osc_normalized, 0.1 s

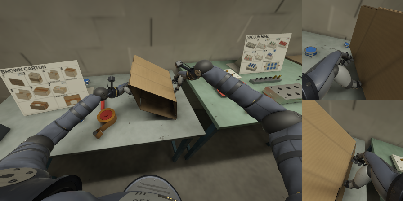R 651 -55 947, -6 32 -94, 99 12 -2, 70, tips 15 5 125, 21 89 126, 4 90 125, -12 90 122, -27 88 109. L 608 174 910, 17 -87 -46, -98 -21 3, 71, tips 15 -3 124, 21 -88 125, 4 -88 125, -12 -83 122, -27 -85 109. Base. Head 9 47. Camera 129 13 1357, 67 11 -73, 16 -99 0

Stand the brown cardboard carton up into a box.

[0.001, -0.003, -0.001, 0.015, 0.002, 0.000, -0.45, 0.000, 0.000, 0.000, 0.000, 0.000, 0.000, 0.000, 0.000, 0.000, 0.000, 0.000, 0.000, 0.000, 0.000, 0.000, 0.002, -0.011, 0.025, -0.007, -0.002, 0.002, -0.44, 0.000, 0.000, 0.000, 0.000, 0.000, 0.000, 0.000, 0.000, 0.000, 0.000, 0.000, 0.000, 0.000, 0.000, 0.000, 0.000, 0.000, 0.000, 0.000, 0.000]
